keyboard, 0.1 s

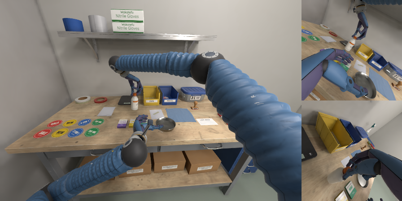R -120 266 692, 0 100 1, 90 -1 44, 23, tips 15 26 145, 24 64 143, 5 63 143, -9 36 58. L 17 338 453, 65 26 72, 74 0 -67, 98, tips 15 15 141, 23 -98 142, 6 -98 142, -10 -99 137. Camera 443, 1 42 91, 100 -1 0

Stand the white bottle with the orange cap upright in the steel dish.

R> d18 r2 s12 e2 x15
